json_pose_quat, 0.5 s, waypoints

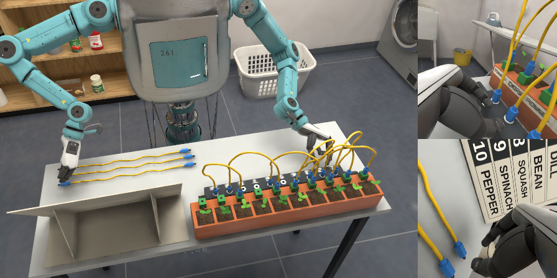R 391 -450 54, 3 -57 -82, 100 1 3, 12, tips 15 27 124, 16 66 125, 6 43 74. L 516 413 54, 81 -14 -58, -18 -98 -2, 11, tips 15 -28 124, 15 -66 125, 7 -43 74. Base. Camera 1203 -108 987, -68 13 -72, 20 98 -1
{"right": {"position": [0.391, -0.450, 0.054], "rotation": [0.223, 0.672, 0.676, -0.202], "gripper": 0.012, "thumb": [0.015, 0.027, 0.124], "index": [0.016, 0.066, 0.125], "middle": [0.006, 0.043, 0.074]}, "left": {"position": [0.516, 0.413, 0.054], "rotation": [0.032, 0.883, -0.086, 0.460], "gripper": 0.011, "thumb": [0.015, -0.028, 0.124], "index": [0.015, -0.066, 0.125], "middle": [0.007, -0.043, 0.074]}, "base": [0.000, 0.000, 0.000]}

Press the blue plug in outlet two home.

{"right": {"index": [0.015, 0.066, 0.125]}, "left": {"position": [0.546, 0.405, 0.050], "rotation": [0.027, 0.884, -0.073, 0.460], "gripper": 0.012, "index": [0.015, -0.065, 0.125]}}
